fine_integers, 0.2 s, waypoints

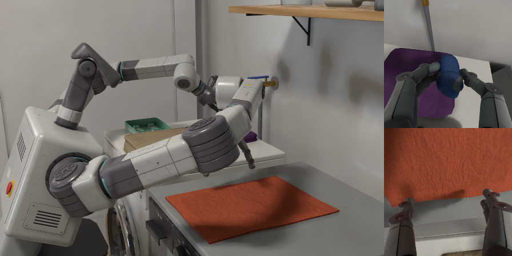R 608 -128 76, 0 0 -100, -100 10 0, 126, tips 0 -75 146, 12 74 147, -12 73 147. L 816 293 135, 77 6 -64, 12 -99 5, 37, tips 0 30 145, 12 -23 146, -12 -25 146. Camera -7 -1327 578, 37 89 -27, 92 -39 -2
60760,-12771,7598,-21097,23245,60,12610,0,-7520,14597,1151,7406,14678,-1151,7323,14710,81594,29333,13455,-28300,-1963,-13311,3660,0,2981,14520,1152,-2278,14599,-1151,-2499,14621

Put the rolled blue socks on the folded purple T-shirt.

60781,-12768,8671,-21108,23259,85,12610,0,-7487,14559,1152,7331,14698,-1151,7402,14640,81023,35600,12986,-27786,-3195,-13412,2214,0,1993,14306,1152,-1571,14413,-1152,-1732,14432
